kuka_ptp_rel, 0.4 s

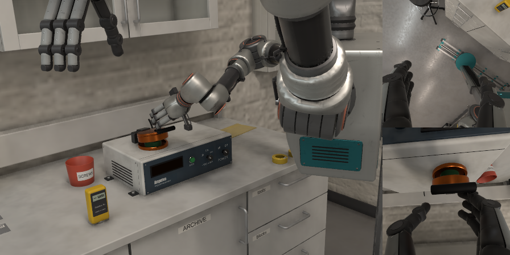R joints 91 43 -113 125 30 -96 28, 632 -269 240, 70 -39 -60, 49 87 0, 63, tips 0 -41 145, 23 31 148, 0 39 146, -23 31 147. L joints 6 133 9 91 -46 103 -83, 383 453 568, 0 0 -100, 0 -100 0, 126, tips 0 76 145, 23 -74 147, 0 -74 147, -23 -74 147. Torso joints 832. Base. Camera -13 994 639, 38 -88 -29, -92 -38 -5

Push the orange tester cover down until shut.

R: PTP_REL {A1 -1.49, A2 -0.56, A3 -0.89, A4 -0.51, A5 -1.99, A6 -0.21, A7 1.00}
R: GRIP(63.0)
R: SET_index({index_x 0.0, index_y 4.1, index_z -1.9})
